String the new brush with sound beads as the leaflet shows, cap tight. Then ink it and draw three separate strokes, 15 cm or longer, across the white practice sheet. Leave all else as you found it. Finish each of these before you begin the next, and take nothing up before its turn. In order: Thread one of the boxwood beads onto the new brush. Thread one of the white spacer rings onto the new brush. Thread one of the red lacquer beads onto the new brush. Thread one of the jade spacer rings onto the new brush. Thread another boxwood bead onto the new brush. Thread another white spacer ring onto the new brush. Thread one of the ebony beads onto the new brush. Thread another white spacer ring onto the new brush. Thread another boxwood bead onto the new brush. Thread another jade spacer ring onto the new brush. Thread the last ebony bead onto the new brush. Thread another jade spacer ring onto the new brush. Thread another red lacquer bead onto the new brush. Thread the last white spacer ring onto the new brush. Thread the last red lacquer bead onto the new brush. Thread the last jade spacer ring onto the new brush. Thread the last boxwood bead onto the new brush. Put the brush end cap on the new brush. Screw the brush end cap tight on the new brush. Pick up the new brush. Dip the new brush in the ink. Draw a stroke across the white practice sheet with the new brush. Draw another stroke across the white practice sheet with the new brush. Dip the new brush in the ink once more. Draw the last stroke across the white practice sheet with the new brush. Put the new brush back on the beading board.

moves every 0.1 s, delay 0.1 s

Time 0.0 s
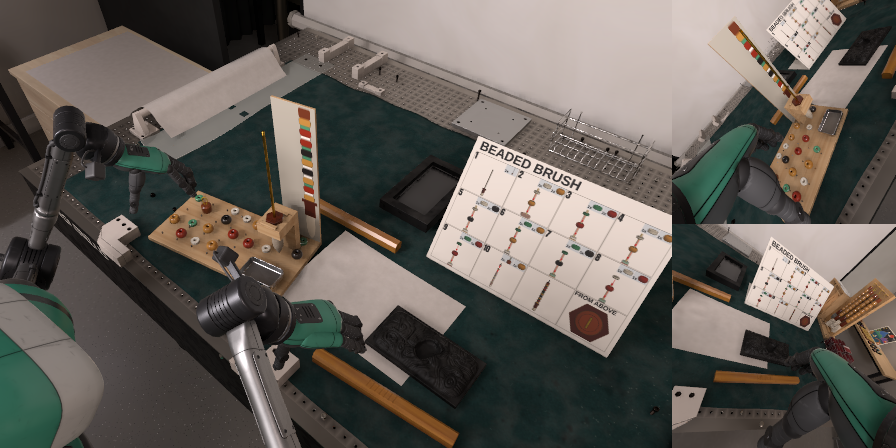C546 R492669347500600500590500544096t515488623i521606624m504606625r487607622l472604602e496655262 L413672433500600500410500456096t515512623i521394624m504394625r487393622l472396602e348693409

hold
R500500498 L501500499
R501500496 L503500497 B501501502
R502499493500501500500 L505499495500501500500 B501503505
R503499490500502500500 L507499494500502500500 B501505507
R504500487500502500500 L509500493500502500500 B502506509
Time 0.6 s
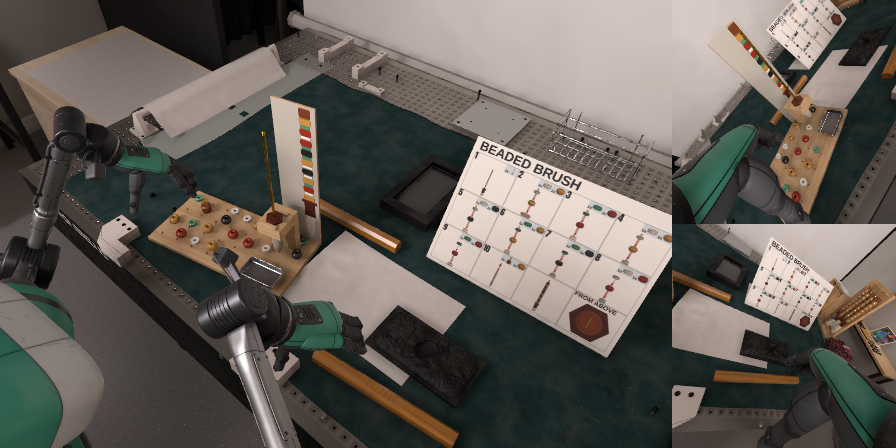C546 R493669347500600500590500544096t515488623i521606624m504606625r487607622l472604602e497655262 L413672432500600500410500456096t515512623i521394624m504394625r487393622l472396602e346692410

R505500484500502500500 L512500490500502500500 B503507511
R507500480500503500500 L515500488500503500500 B503509513
R508500477500503500500 L517500486500503500500 B503510515
R507499475499503500500 L518499485500504499500 B504511517
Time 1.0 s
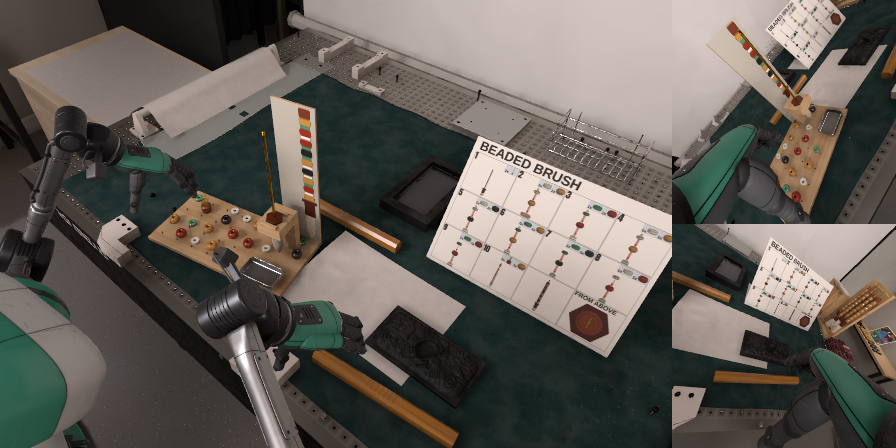C546 R493669347500600501590500544096t515488623i521606624m504606625r487607622l472604602e499656263 L414672432500600500410500456096t515512623i521394624m504394625r487393622l472396602e342690413

R508499473499504500500 L519499483500504499500 B504512519
R510499470500505500500 L522500481500504500500 B505514520
R510500468500505500500 L523500480500504500500 B505514521
R510500467499504500500 L524500480500505499500 B505515523
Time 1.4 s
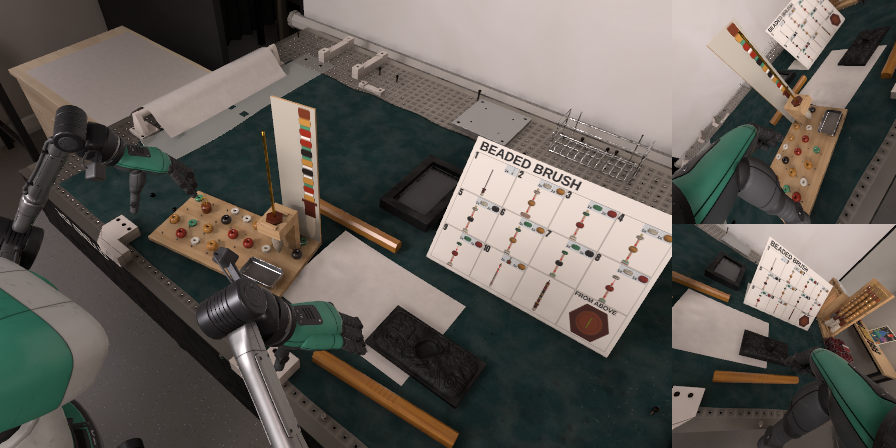C546 R493669346500600501590499543096t515488623i521606624m504606625r487607622l472604602e500657264 L414672432499600500410500456096t515512623i521394624m504394625r487393622l472396602e334684419

R510500466499504500500 L524500478499505499500 B505516524
R510499464500505500500 L525499477500505500500 B506516524
R511499464500505500500 L526500478500505500500 B506516524
R512500463499505501500 L527499477500505499500 B505517525
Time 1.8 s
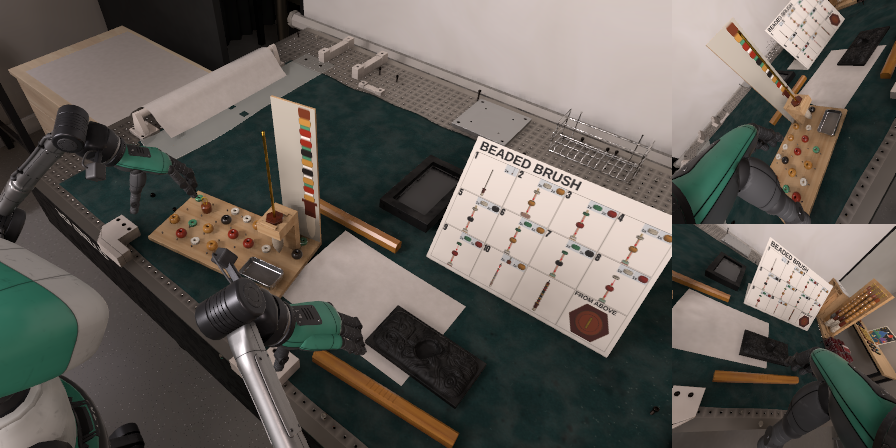C546 R493669347501600501590499544096t515488623i521606624m504606625r487607622l472604602e500659265 L414672433499600500410499456096t515512623i521394624m504394625r487393622l472396602e324673425

R512500463499505501500 L526499476499505499500 B505517525
R510499464500505500500 L525499477499505499500 B506516525
R510499464500505500500 L526499478500505499500 B506516525
R511500464499505500500 L527500478500505499500 B505516524
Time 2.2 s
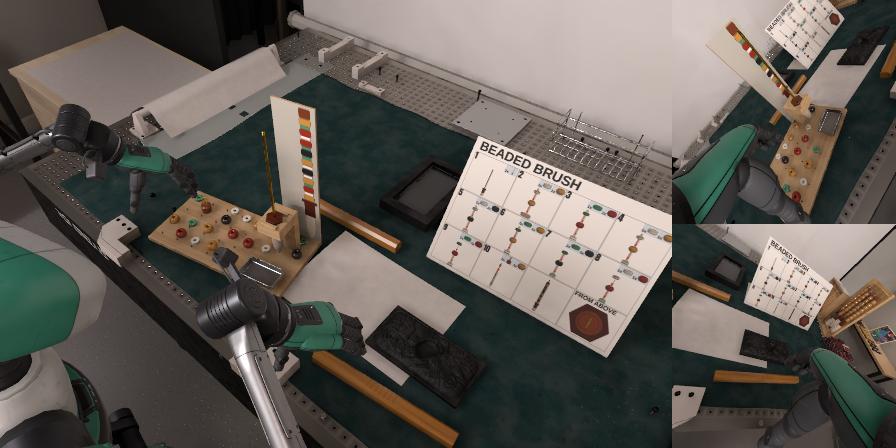C546 R492669347500600501590500544096t515488623i521606624m504606625r487607622l472604602e498660264 L414672433499600500410499456096t515512623i521394624m504394625r487393622l472396602e313655428

R511500465499505500500 L525500478500505499500 B505515523
R509499467500505500500 L522499479500504499500 B505515522
R509500469500504500500 L522499480500504499500 B505514521
R509500472499504500500 L521500482500504499500 B504513520
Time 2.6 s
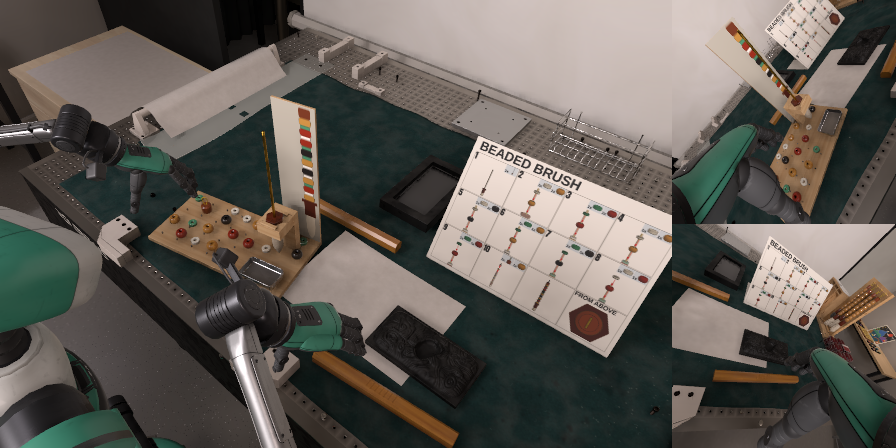C546 R492669346500600501590500543096t515488623i521606624m504606625r487607622l472604602e493659262 L414672433499600500410499456096t515512623i521394624m504394625r487393622l472396602e308636428

R508499474499504500500 L520499483500504499500 B504512518
R508499476500504500500 L518499485500504499500 B504511516
R506499478500503500500 L515499487499503499500 B504510514
R506500482500502500500 L513500489499502500500 B503508513
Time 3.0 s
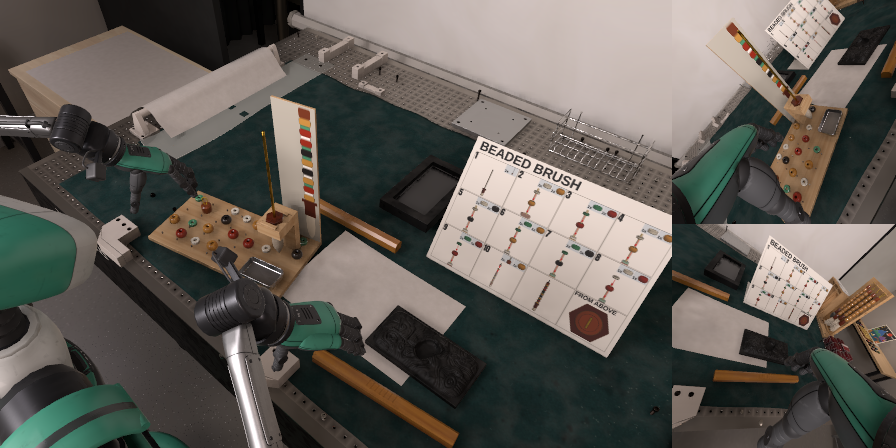C546 R492669347500600500590500543096t515488623i521606624m504606625r487607622l472604602e487658261 L414672433500600500410500457096t515512623i521394624m504394625r487393622l472396602e307627428

R505500485500502500500 L511499490500502500500 B502507511
R504500487 L509499492 B502505509
R503500490500501500500 L507499494500501499500 B501504506
R501499495 L504500497
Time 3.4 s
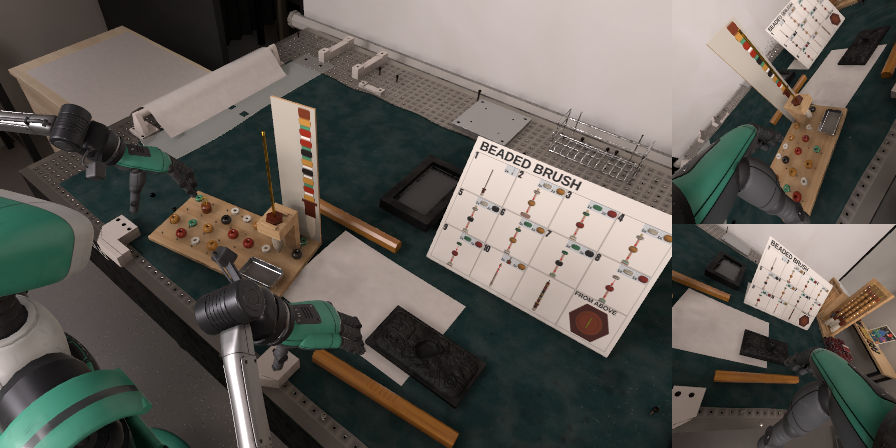C546 R492669347500600500590500544096t515488623i521606624m504606625r487607622l472604602e483657259 L413672433500600500410500456096t515512623i521394624m504394625r487393622l472396602e306622428

R501500498 Le501503503 B500501501
R500499499
hold
hold
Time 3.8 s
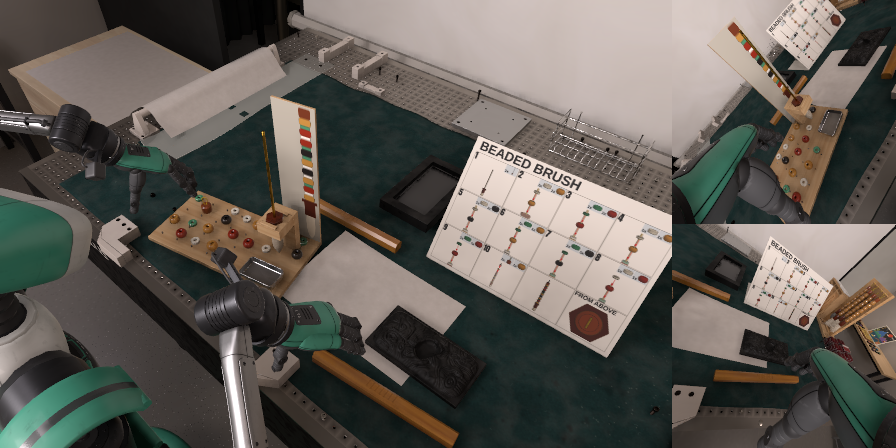C546 R492669347500600500590500544096t515488623i521606624m504606625r487607622l472604602e482656259 L414672433500600500410500456096t515512623i521394624m504394625r487393622l472396602e306623429

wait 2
Li499500500m500508500r500502501
Li497500500m500530494r500525500l501510505
Li495500500m501553474r501555484l504540505
Li495500500m502550454r502558458l507562483
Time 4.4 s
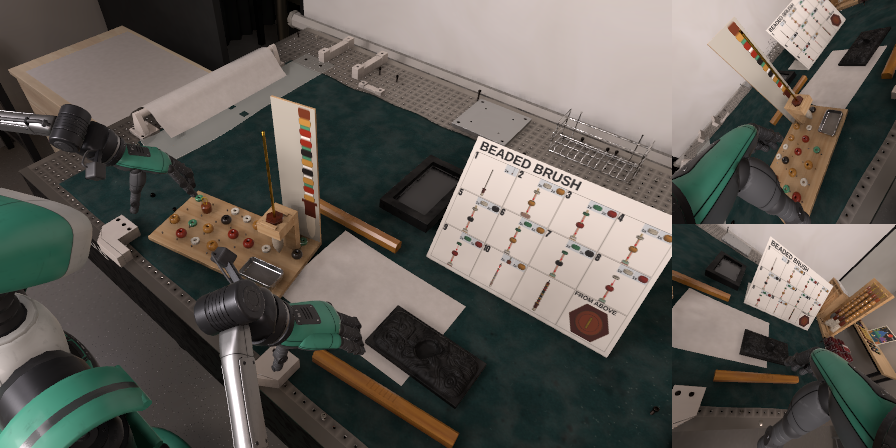C546 R492669347500600500590500544096t515488623i521606624m504606625r487607622l472604602e482656259 L414672433500600500410500456086t515512623i518395624m504428617r488424620l473412609e306623429

Lm502528458r502536446l506550456
Lr501512464l503522457
Lr501501486l500502475
Lr500499497l500500494
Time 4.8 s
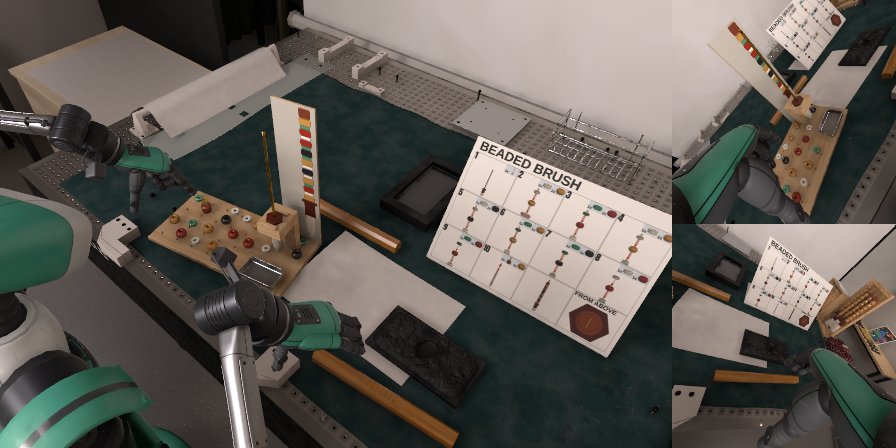C546 R492669347500600500590500544096t515488623i521606624m504606625r487607622l472604602e482656259 L414672433500600500410500456072t515512623i515395624m506456576r490460568l479462565e306623429

Lr500500498l501500498
Lm500500499l501500498
hold
hold
Ll500499499
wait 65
L498499504500499500500
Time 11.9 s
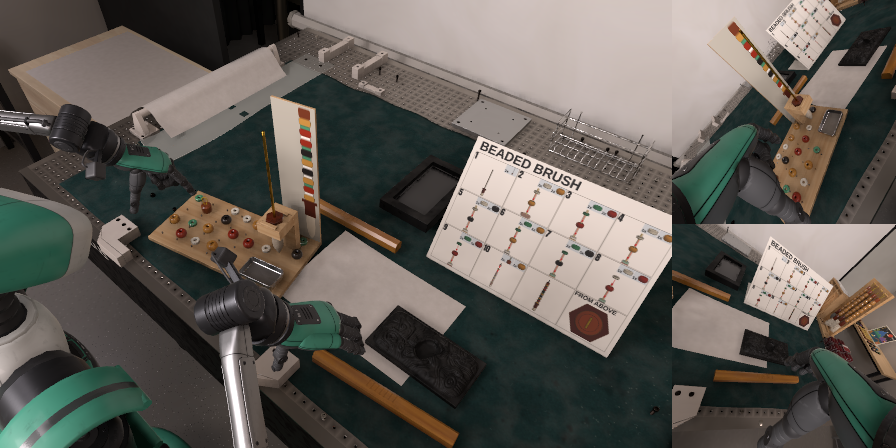C546 R492669347500600500590500544096t515488623i521606624m504606625r487607622l472604602e482656259 L414672433500600500410500456072t515512623i515395624m506456574r490460566l479461559e306623429

L494499510500497499500
L490498516501495498500e489508498
L486498522501494497500e486510496
L483499526500492497500e483514496
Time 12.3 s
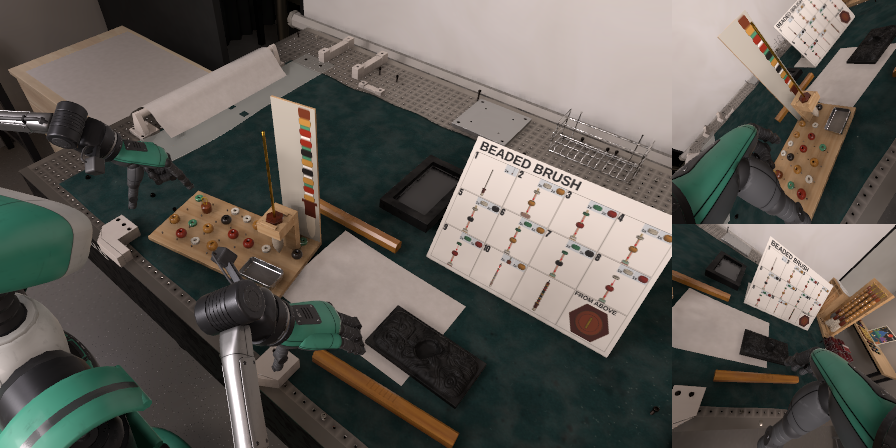C546 R492669347500600500590500544096t515488623i521606624m504606625r487607622l472604602e482656259 L409671440503600500414503450072t515512623i515395624m506456574r490460566l479461559e302626428

L480502529499491497500e482520497
L479504530499491497500e482525497
L479507530499491496500e482528498
L480511527498491496500e484532500
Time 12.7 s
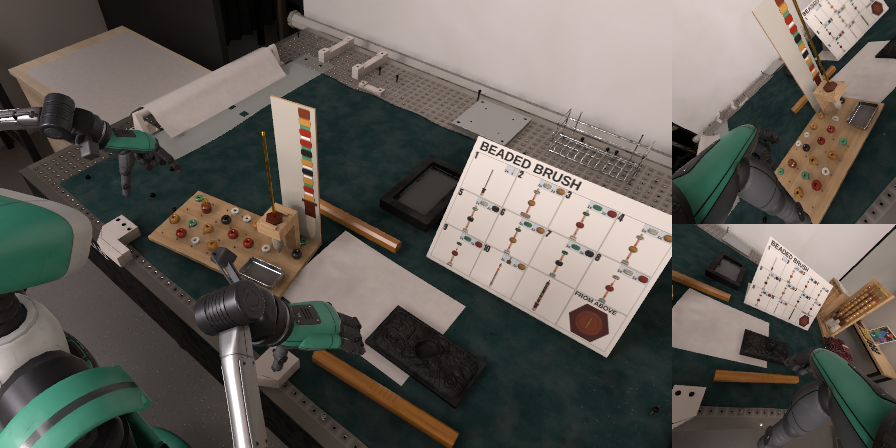C546 R492669347500600500590500544096t515488623i521606624m504606625r487607622l472604602e482657259 L401674453509600499421506439072t515512623i515395624m506456574r490460566l479461559e294637428

L483514524497493496500e488534502
L488521519496495497500
L495524515496497498500e498539508
L503526509496499499500e503538511
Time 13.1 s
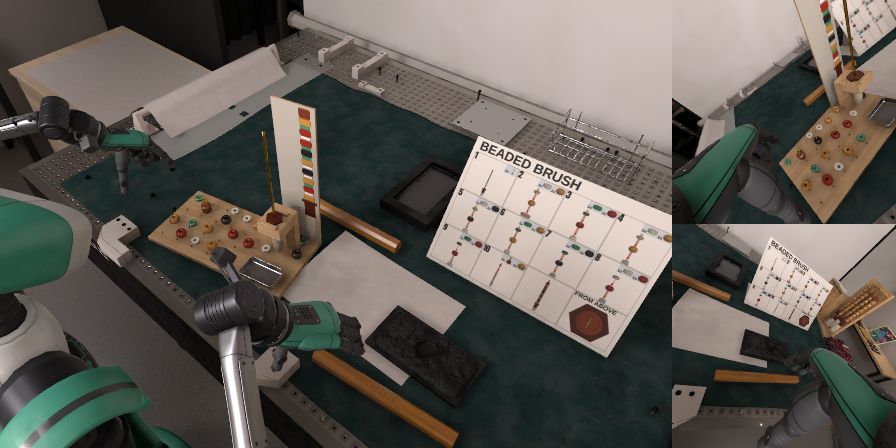C546 R492669347500600500590500544096t515488623i521606624m504606625r487607622l472604602e482657259 L398681460514599494426506434072t515512623i515395624m506456574r490460566l479461559e291653430

L511526502497501499500e511537514
L518526496497504500500e517536516
L525523491499506501500e522531517
L529522487500508502500e526526518
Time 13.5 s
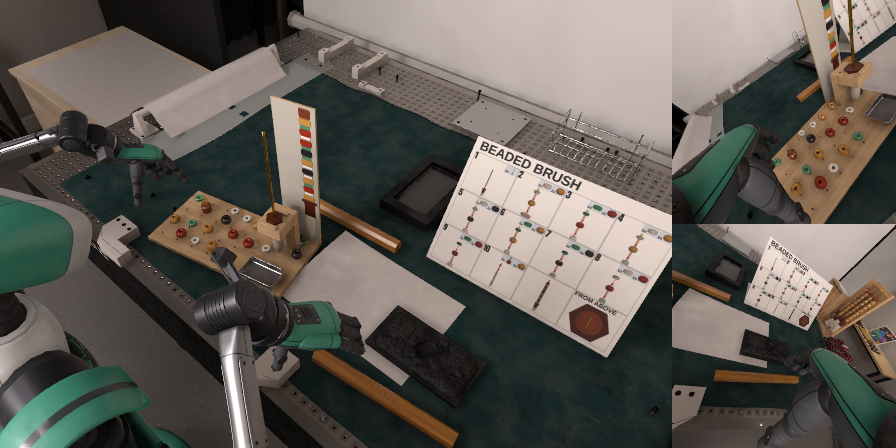C546 R492669347500600500590500544096t515488623i521606624m504606625r487607622l472604602e482656259 L404691459514598489422504437072t515512623i515395624m506456574r490460566l479461559e297667436

L531520484501509503500e528520518
L531517482503510503500e530515517
L529513481504510503500e529509515
L526511481505509504500e528505513
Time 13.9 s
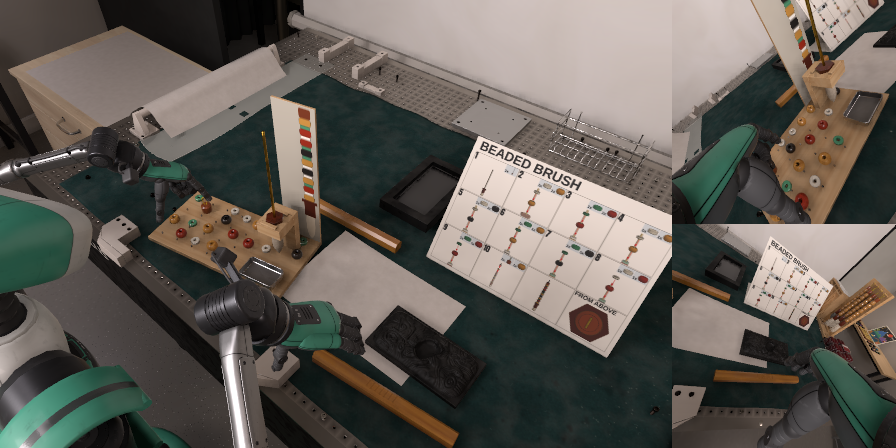C546 R492669347500600500590500544096t515488623i521606624m504606625r487607622l472604602e482657259 L417699452508599491414502448072t515512623i515395624m506456574r490460566l479461559e310674443

L523509483505508504500e526502512
L519506485505507503500e522499509
L515507488504506503500e518499507
L511503491504505502500e514498505
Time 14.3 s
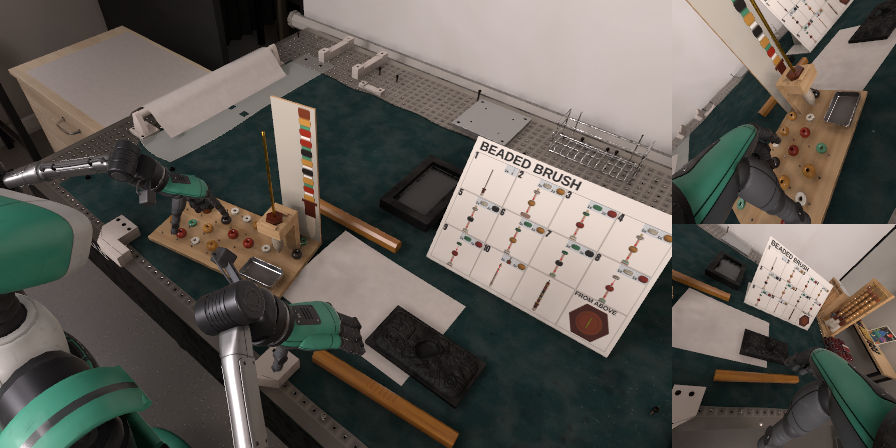C546 R492669347500600500590500544096t515488623i521606624m504606625r487607622l472604602e482656259 L425702445501600498409500458072t515512623i515395624m506456574r490460566l479461559e319674447

L507502494503503502500e509499503
L503501496e504500502
hold
hold
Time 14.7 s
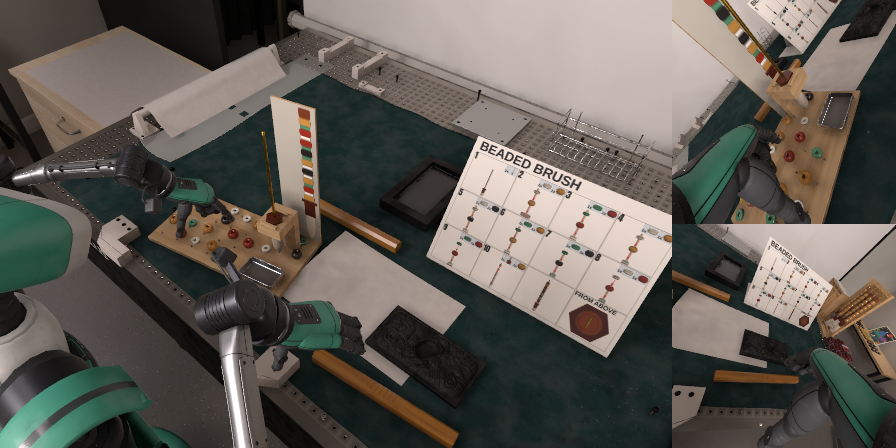C546 R492669347500600500590500544096t515488623i521606624m504606625r487607622l472604602e482657259 L427703444500600500408500460072t515512623i515395624m506456574r490460566l479461559e322674448

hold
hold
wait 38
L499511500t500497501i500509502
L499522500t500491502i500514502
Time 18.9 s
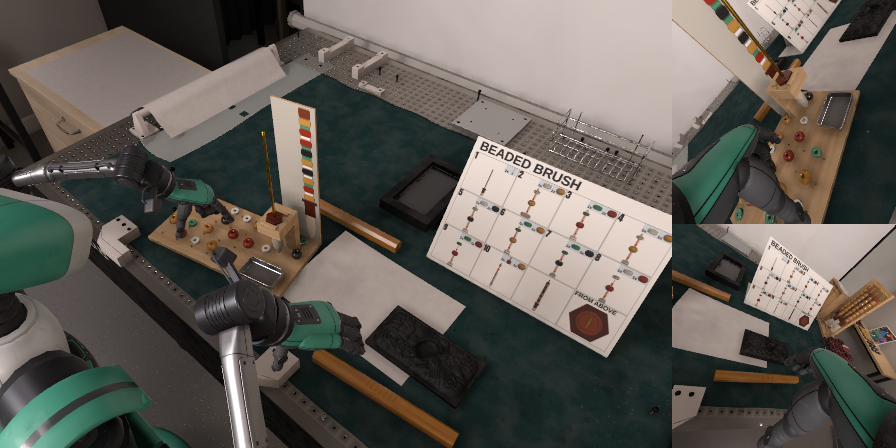C546 R492669347500600500590500544096t515488623i521606624m504606625r487607622l472604602e482657259 L427704444500600500408500460070t515512623i515397624m506456574r490460566l479461559e322674447

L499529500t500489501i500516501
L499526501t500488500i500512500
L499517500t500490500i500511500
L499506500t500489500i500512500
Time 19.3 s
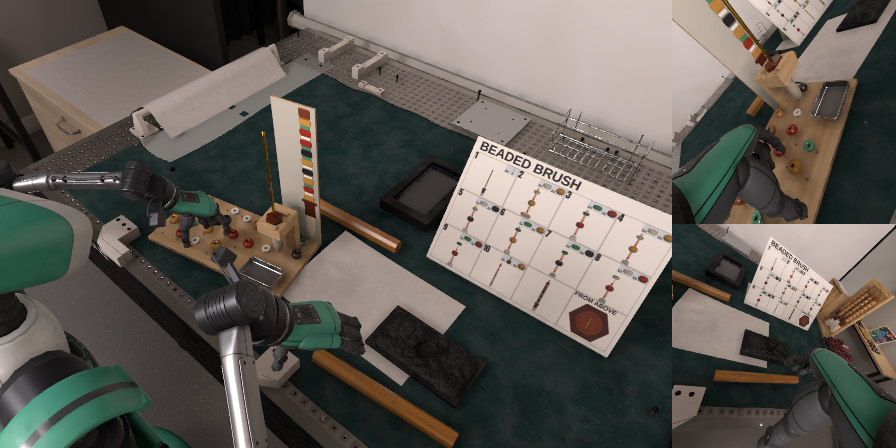C546 R492669347500600500590500544096t515488623i521606624m504606625r487607622l472604602e482657259 L426714444500600500408500460046t515497624i515416626m506456574r490460566l479461559e320677446

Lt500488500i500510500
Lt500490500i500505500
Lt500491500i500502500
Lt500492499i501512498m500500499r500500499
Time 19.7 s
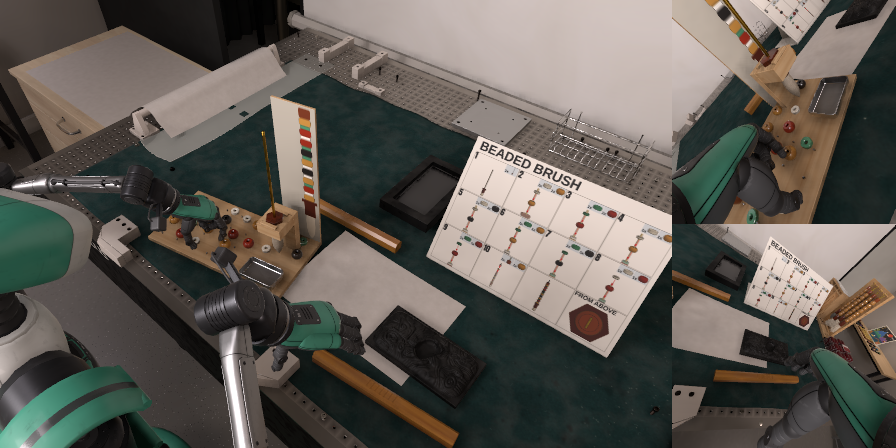C546 R492669347500600500590500544096t515488623i521606624m504606625r487607622l472604602e482657259 L426715444500600500408500460030t515486625i515425626m506456574r490460566l479461559e320677446

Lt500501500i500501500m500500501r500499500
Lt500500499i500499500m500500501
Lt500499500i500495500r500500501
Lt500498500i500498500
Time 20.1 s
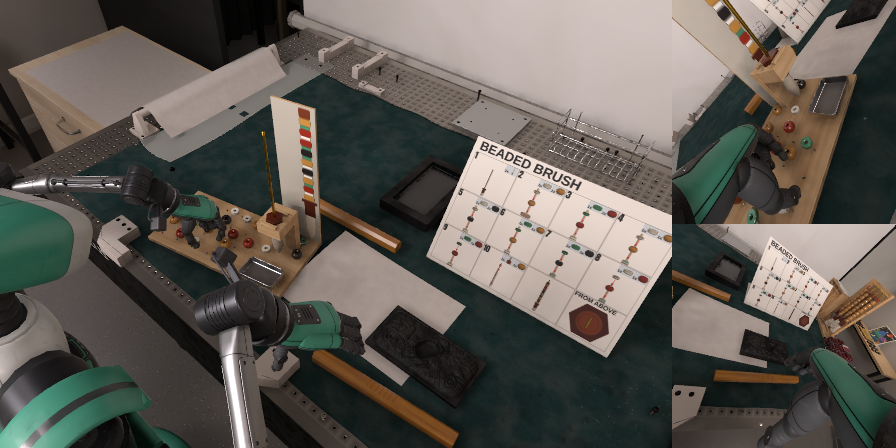C546 R492669347500600500590500544096t515488623i521606624m504606625r487607622l472604602e482657259 L426715444500600500408500460026t515482624i515427625m506456575r490459566l479461559e320677446

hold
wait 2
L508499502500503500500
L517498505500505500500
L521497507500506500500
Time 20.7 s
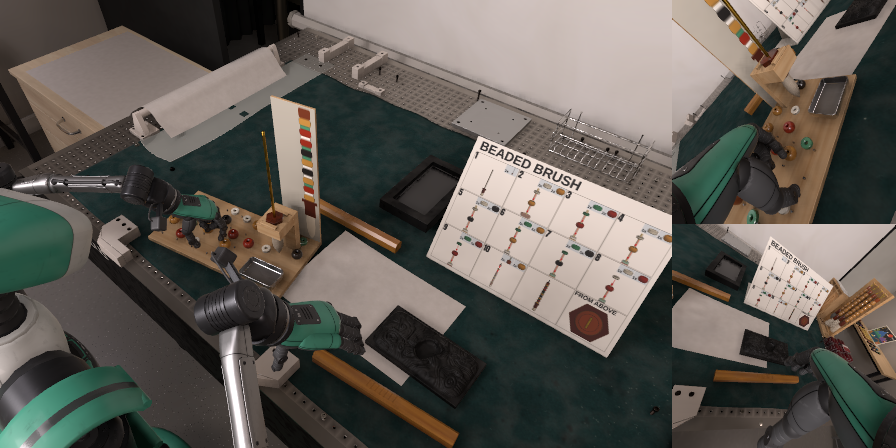C546 R492669347500600500590500544096t515488623i521606624m504606625r487607622l472604602e482657259 L428714445500600500407500463025t515481624i515426625m506456575r490460566l479461559e323678447

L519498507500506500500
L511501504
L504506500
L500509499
